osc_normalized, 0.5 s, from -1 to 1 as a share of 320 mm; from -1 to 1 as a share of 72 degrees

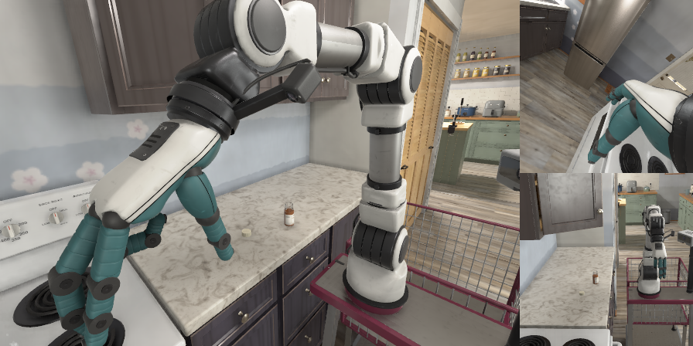R 834 -101 383, 0 0 -100, 100 0 0, 96, tips 15 -12 123, 23 106 124, 6 106 125, -10 40 71. Camera 891 77 531, -66 -69 -30, -71 70 -4

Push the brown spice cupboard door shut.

[-0.004, -0.091, 0.015, -0.059, 0.016, -0.028, -1.00, 0.000, 0.000, 0.000, 0.000, 0.000, 0.000, 0.000, 0.000, 0.000, 0.001, -0.001, -0.014]
